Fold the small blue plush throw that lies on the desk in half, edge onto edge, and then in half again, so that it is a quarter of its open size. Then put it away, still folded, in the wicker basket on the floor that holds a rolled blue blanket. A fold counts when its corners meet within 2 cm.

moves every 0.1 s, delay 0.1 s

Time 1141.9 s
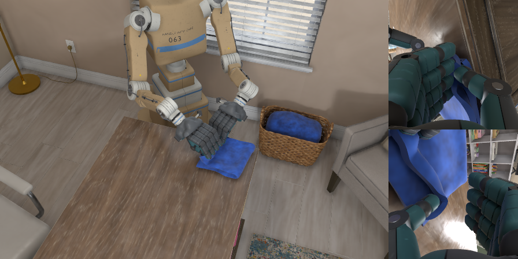C547 R518822516570554453540416463048t500461680i543535684m514535684r486535684l457535684e429818611 L530834546445560442541580544000t500514680i543493684m514493684r486493684l457493684e552813665

hold
hold
hold
hold
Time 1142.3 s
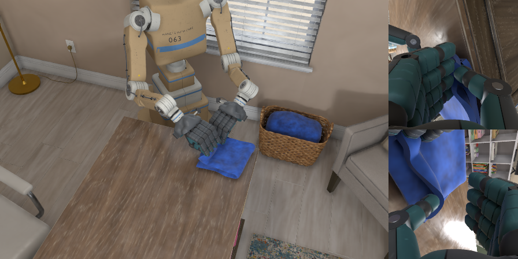C547 R517821517570554453540416463048t500461680i543535684m514535684r486535684l457535684e428818611 L530834546445560442541580544000t500514680i543493684m514493684r486493684l457493684e552813665

R499500499
R497502495
R496503493
R495504493
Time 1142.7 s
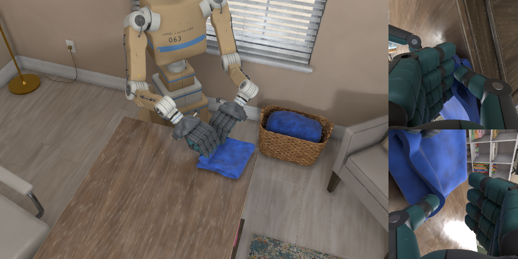C547 R516823514570554453540416463048t500461680i543535684m514535684r486535684l457535684e428817610 L530834546445560442541580544000t500514680i543493684m514493684r486493684l457493684e552813665

R495505493
R495504492
R495503493
R495502494
